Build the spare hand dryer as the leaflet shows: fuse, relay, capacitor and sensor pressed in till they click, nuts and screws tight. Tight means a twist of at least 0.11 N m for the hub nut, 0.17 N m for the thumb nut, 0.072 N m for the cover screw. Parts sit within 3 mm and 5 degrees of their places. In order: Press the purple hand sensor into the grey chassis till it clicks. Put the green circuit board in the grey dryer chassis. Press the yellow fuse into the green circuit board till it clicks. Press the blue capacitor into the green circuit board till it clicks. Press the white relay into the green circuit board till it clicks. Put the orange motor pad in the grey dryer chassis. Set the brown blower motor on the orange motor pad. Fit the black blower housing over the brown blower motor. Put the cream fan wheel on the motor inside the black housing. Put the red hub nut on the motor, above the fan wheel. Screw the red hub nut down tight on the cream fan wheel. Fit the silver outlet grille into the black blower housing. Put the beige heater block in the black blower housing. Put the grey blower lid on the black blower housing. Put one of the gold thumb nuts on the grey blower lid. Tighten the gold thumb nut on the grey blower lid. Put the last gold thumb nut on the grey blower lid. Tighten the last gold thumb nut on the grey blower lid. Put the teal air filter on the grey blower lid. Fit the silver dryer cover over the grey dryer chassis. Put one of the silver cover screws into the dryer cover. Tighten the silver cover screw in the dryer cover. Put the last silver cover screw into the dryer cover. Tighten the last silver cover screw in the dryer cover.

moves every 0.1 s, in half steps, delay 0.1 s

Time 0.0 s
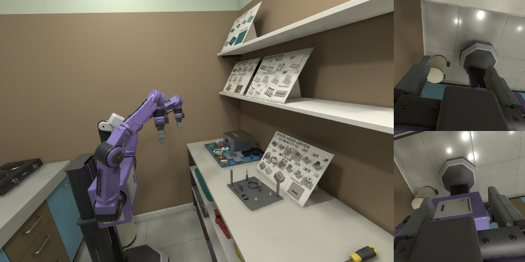C517 R449577477500600500518500402094e406568422 L461597585500600500518500402094e389570553

hold
R500496500 L500496500
R500490500e500490500 L500490500e500490500
R500478500e500478500 L500478500e500478500
R500464500e502462496 L500464500e500462500
R500450500e500450500 L500450500e500450500
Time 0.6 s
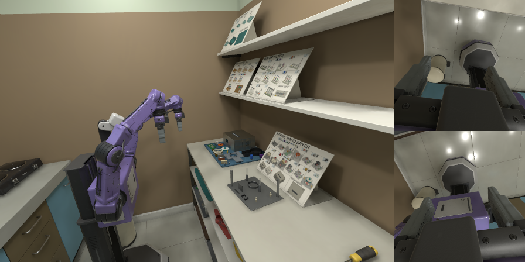C517 R449576477500600500518500402094e406566422 L461595585500600500518500402094e389568553

R500438500e490440510 L500438500e501444502
R500426500e490438510 L500428500e505442504
R500426500e492436506 L500428500e504440502
R499430498e496436501 L500432500e501438502
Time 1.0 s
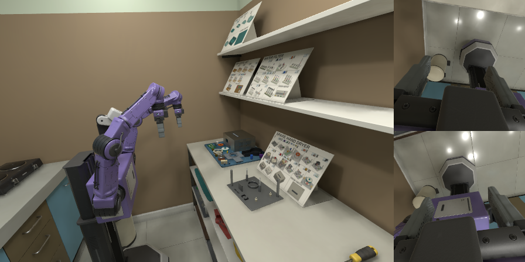C517 R449566477501600501518501402094e404557423 L461585585500600500518500402094e389559553

R499432498e499436498 L499434498e500438500
R499434498e500436500 L499434498e500436500
R500434500e500436500 L500436500e500436500
R500432500e500436500 L500434500e501438502
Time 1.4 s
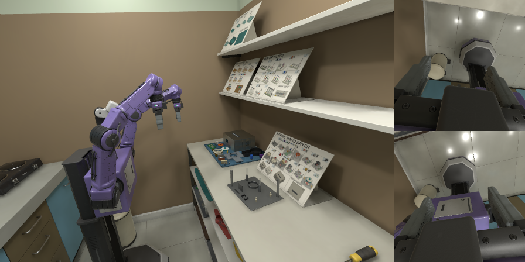C517 R449556477501600501518501402094e404547423 L461575585500600500518500402094e389549553

R500432500e500436500 L500434500e501438502
R500434500e500436500 L500434500e500436500
R500436500e500436500 L500436500e499436498
R500434500e500436500 L500436500e500436500
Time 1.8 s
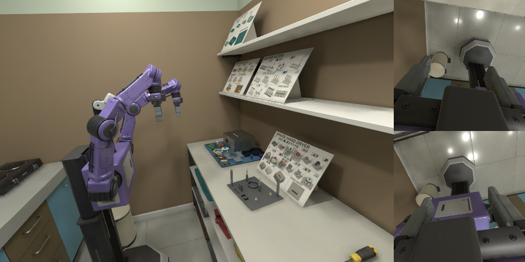C517 R449546477501600501518501402094e404537423 L461565585500600500518500402094e389539553

R500432500e500436500 L500434500e500436500
R500432500e500436500 L500434500e500436500
R500434500e500436500 L500434500e500436500
R500436500e500436500 L500436500e499436498
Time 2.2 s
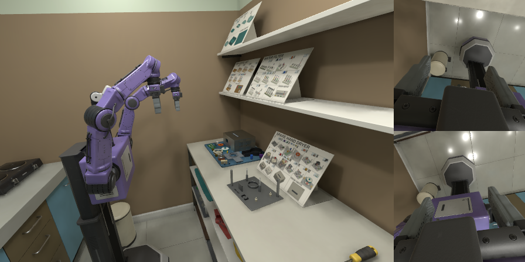C517 R449536477501600501518501402094e404527423 L461555585500600500518500402094e390529553

R500436500e500436500 L500438500e499436498
R500440500e500436500 L500442500e498436497
R500446500e512440489 L499448498e495436496
R500458500e511452487 L499460498e495448496
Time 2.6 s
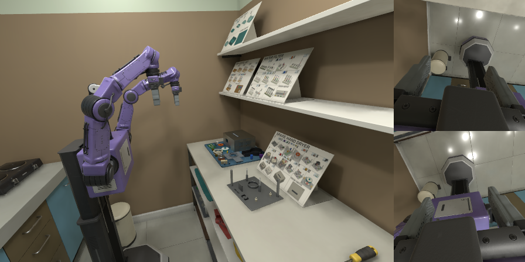C517 R449526477501600501518500402094e405517423 L461545585500600500518500402094e389519553

R499472498e509470489 L499474498e496466498
hold
hold
hold
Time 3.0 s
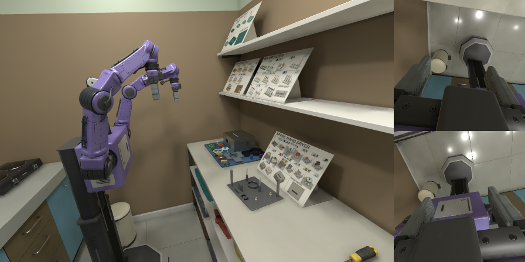C517 R449522477500600500518500402094e406513421 L461541584500600500518500402094e389515552

hold
R500500500 L508514487500508503493
L518532470499516506478
L527560448500528510500
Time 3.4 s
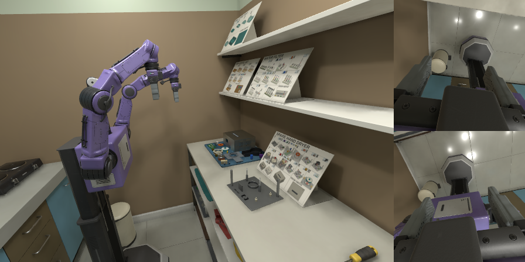C517 R449522477501600500518500402094e406513421 L462543583499600500515500401072e389515552

L534582434499536513484
L529598425501544514500
L521608423501550514486
L505614428502554516500
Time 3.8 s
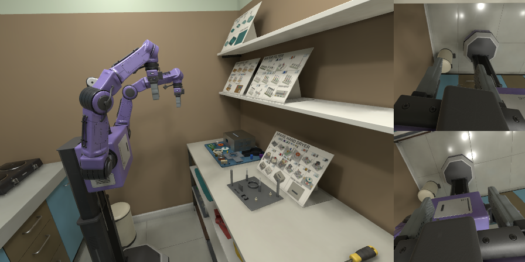C517 R449522477500600500518500402094e406513421 L466557573492600501494500400042e392516548

L488618435503556518500
L470620445504556519500
L456618456506554518500
L448606469506548515500
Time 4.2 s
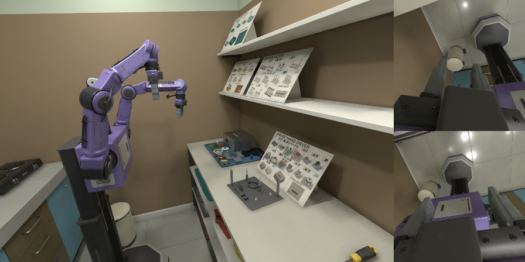C517 R449522477500600500518500402094e406513421 L463575564483598507465500406042e391515543

L440594479505542514500e465488527
L439582487505538511500e461494597
L434578491504536509500e459506645
L433572496506536508500e462518653
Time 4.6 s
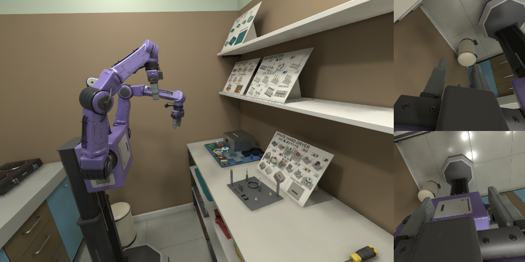C517 R449522477500600501518500402094e406513421 L455588561478597513448500415042e385514553

L442560498506530505500e471522620
L453544500505524504500e479520584
L472526498
hold
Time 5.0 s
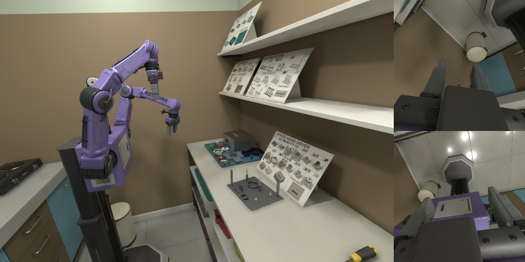C517 R449522478500600500518500402094e406513421 L447597561478596519435500424042e381517568

hold
hold
hold
L500500500
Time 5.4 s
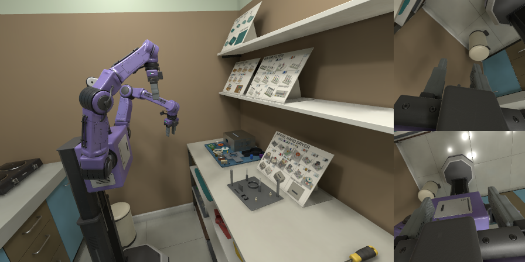C517 R449522477500600500518500402094e406513421 L445598561478596520433500426042e381517569

hold
B503500499
B513500495
B528500489
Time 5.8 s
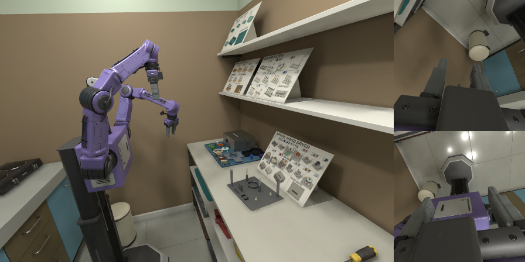C517 R450522477501600500517500402094e408513421 L447598560479596520433501426042e383517570

B543499483
B554499478
L514504499 B561499476
B564499475
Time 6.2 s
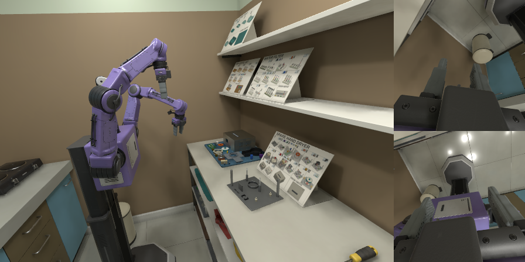C517 R467522475501600500513500401094e424513422 L468598559479596521430500429042e408517571

B563498474
B558499476
B549499482
B537499487
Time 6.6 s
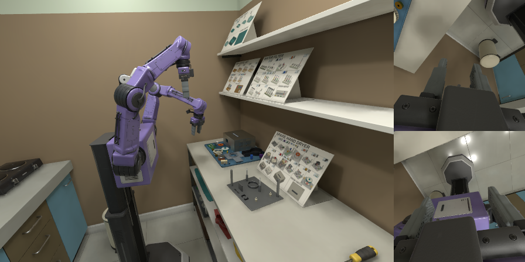C517 R492522471500600500506500400094e444513421 L498598555480595522425500434042e437517571

B523500490
hold
hold
L488496501 B500500500
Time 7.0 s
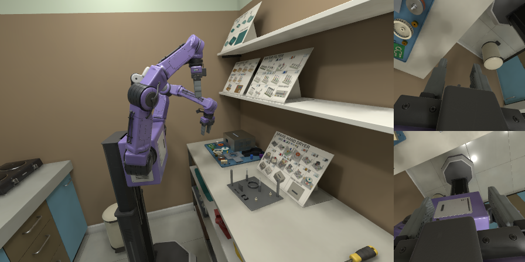C517 R501522470500600500504500400094e448513421 L508598553481595523424500436042e445517571

B502500499
B504500499
B505500498
B506500497
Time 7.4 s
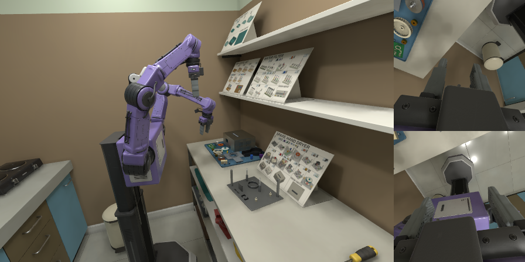C517 R501522470500600500504500400094e450513421 L509598553481596523423500436042e446517571

B506500497
B507500497
B508500497
B509500496
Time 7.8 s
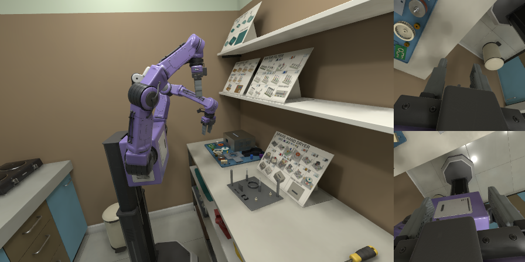C517 R502522469501600500503500400094e452513421 L511598552482596523423500436042e450517571

B509500496
B510500496
B510500496
B511500496
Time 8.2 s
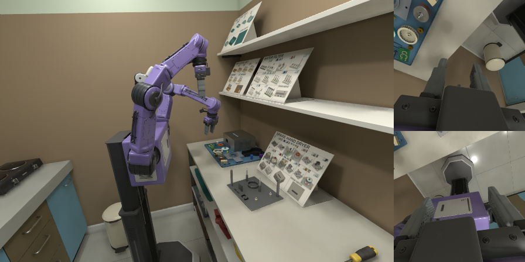C517 R507522468500600500502500400094e455513420 L516598551482596523422500437042e455517570

B511500495
B512500495
B512500495
B512500496
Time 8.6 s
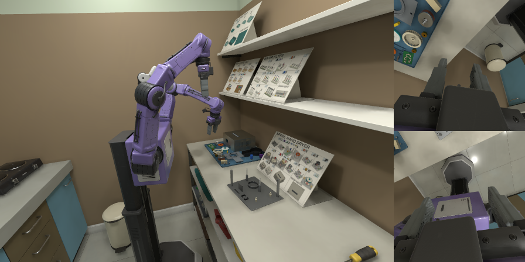C517 R511522467501600500500500400094e459513420 L521598550482596523421500438042e460517570

B511500496
B511500496
B511500495
B511500495
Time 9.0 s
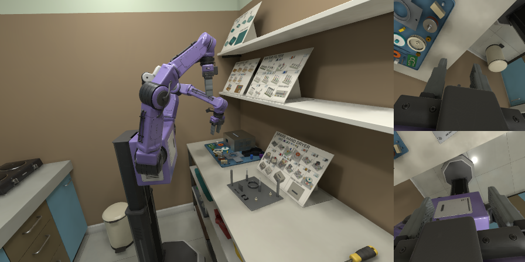C517 R515522466501600500499500400094e463513419 L527598549482596524421500439042e466517569

B510500496
B510500496
B510500496
B509500496
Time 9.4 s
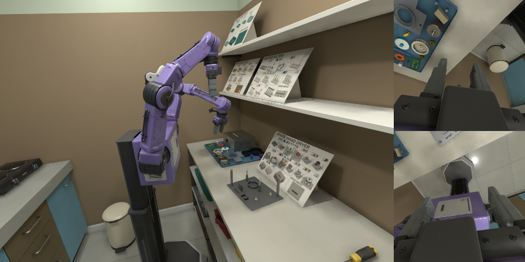C517 R519522465500600500498500400094e466513419 L532598548482596524420500440042e471517569

B508500497
B507500497
B507500497
B506500498
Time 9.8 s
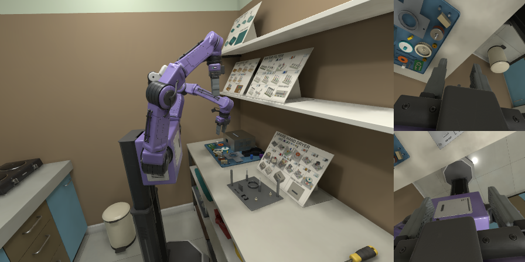C517 R522522464500600500497500400094e468513419 L536598547483596524419500441042e475517568

B505500498
B504500499
B503500499
hold
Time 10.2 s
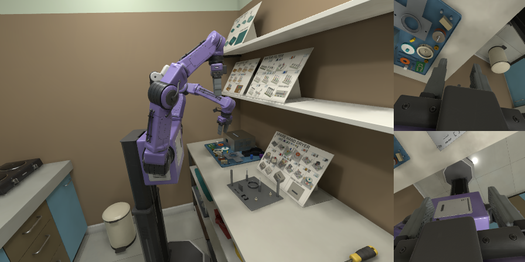C517 R524522464500600500497500400094e470513418 L538598546483596524419500441042e477517568

B501500500
hold
hold
hold
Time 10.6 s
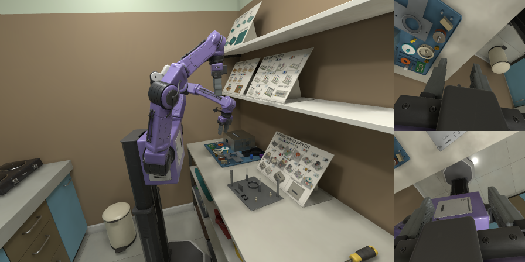C517 R524522463501600500496500400094e470513418 L538598546483596524419500441042e477517568

hold
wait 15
L498508504500500503500e503498493
L495526514497500510500e506496478
L489548530495500516500e512492459
